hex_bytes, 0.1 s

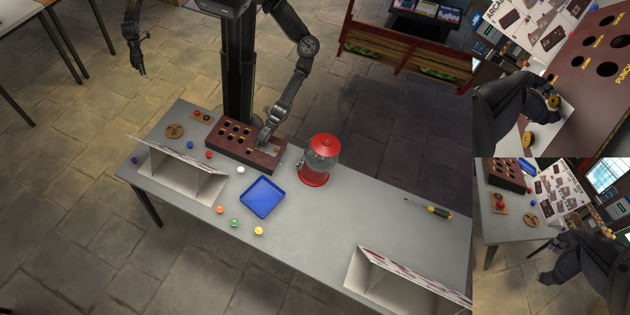R -489 1077 1236, 0 100 0, 21 0 -98, 50, tips 13 8 104, 20 71 106, 5 71 105, -8 34 56, -18 33 50. L 123 1216 857, 0 100 -1, 71 1 70, 30, tips 11 -17 104, 20 -60 105, 5 -59 105, -8 -34 56, -18 -33 49. Base. Camera 2090, 0 84 54, 100 0 0

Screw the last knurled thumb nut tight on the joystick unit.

80080080080080080060280080080080080080080080080080080080080080080080D7F48008017FB6CCA7E800800800800800800800800800800800800800800800800800800
